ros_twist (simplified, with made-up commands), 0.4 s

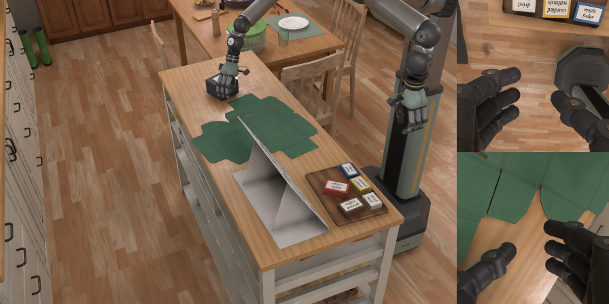R 754 -228 96, 38 33 -87, 66 56 50, 29, tips 0 -26 144, 23 20 146, 0 20 146, -23 20 146. L 381 517 295, 0 0 -100, 0 -100 0, 32, tips 0 28 145, 23 -21 146, 0 -21 146, -23 -21 146. Base. Camera 1318 1542 1259, -23 -74 -63, -93 35 -7

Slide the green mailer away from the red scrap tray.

right_twist: {linear: {x: 0.000, y: 0.002, z: 0.002}, angular: {x: 0.00, y: 0.00, z: 0.00}}
right_gripper: {position: 0.022}
right_thumb: {thumb_x: 0.000, thumb_y: 0.009, thumb_z: 0.001}
right_index: {index_x: 0.000, index_y: 0.001, index_z: 0.001}
right_middle: {middle_x: 0.000, middle_y: 0.001, middle_z: 0.001}
right_ring: {ring_x: 0.000, ring_y: 0.001, ring_z: 0.001}
left_twist: {linear: {x: -0.003, y: 0.001, z: 0.001}, angular: {x: 0.00, y: 0.00, z: 0.00}}
left_gripper: {position: 0.029}
left_thumb: {thumb_x: 0.000, thumb_y: -0.009, thumb_z: -0.001}
left_index: {index_x: 0.000, index_y: 0.000, index_z: -0.001}
left_middle: {middle_x: 0.000, middle_y: 0.000, middle_z: -0.001}
left_ring: {ring_x: 0.000, ring_y: 0.000, ring_z: -0.001}
cmd_vel: {linear: {x: 0.000, y: 0.000}, angular: {z: 0.000}}
